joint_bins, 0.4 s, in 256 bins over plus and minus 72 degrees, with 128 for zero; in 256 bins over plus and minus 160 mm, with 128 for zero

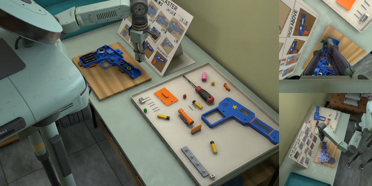R joints -77 103 74 109 72 100 30, 644 149 114, 0 -1 -100, -91 -41 0, 9. Torso joints 555. Base. Camera -41 -734 1004, 43 56 -71, 78 -62 -3

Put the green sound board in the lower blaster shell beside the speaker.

111 123 125 123 133 134 224 0 128 128 128 128
